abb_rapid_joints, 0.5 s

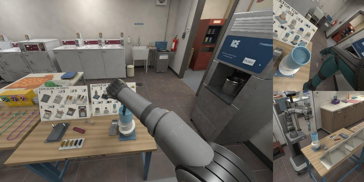R joints 8 -5 40 97 -31 69 68, 434 148 337, 1 1 -100, 87 -48 1, 81, tips 13 -17 99, 17 96 101, 3 96 102. Torso joints 526. Base. Camera 27 150 717, 82 -9 -56, -11 -99 0
MoveAbsJ [8.5,-4.7,40.2,97.2,-31.1,69.1,68.3], vmax, fine, tool0;
g_MoveTo 80.6;
Set_thumb [12.9,-17.3,99.3];
Set_index [17.4,96.1,100.6];
Set_middle [3.0,96.5,101.6];
Set_torso [526.2];
Set_base [0.0,0.0,0.0];

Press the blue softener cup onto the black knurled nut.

Stop;
